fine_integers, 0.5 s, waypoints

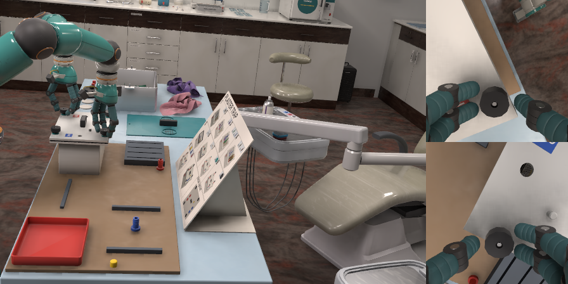R 475 49 151, 0 0 -100, -52 85 0, 33, tips 0 -25 146, 12 25 146, -12 24 147. L 329 221 151, -1 0 -100, -89 47 1, 33, tips 0 25 145, 12 -25 146, -12 -25 146. Base. Camera 571 -1431 720, 14 92 -37, 99 -11 10
47507,4862,15109,-8537,30229,51,3295,0,-2545,14575,1152,2488,14639,-1152,2432,14697,32860,22057,15081,16230,-26868,-101,3341,0,2540,14491,1151,-2482,14625,-1152,-2539,14642,0,0,0

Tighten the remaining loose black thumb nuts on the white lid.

47598,4968,15167,-22571,21882,55,3297,0,-2539,14582,1151,2486,14633,-1151,2446,14691,32848,21844,15111,27584,-15176,-72,3322,0,2555,14488,1151,-2480,14625,-1151,-2433,14638,-3,-3,0
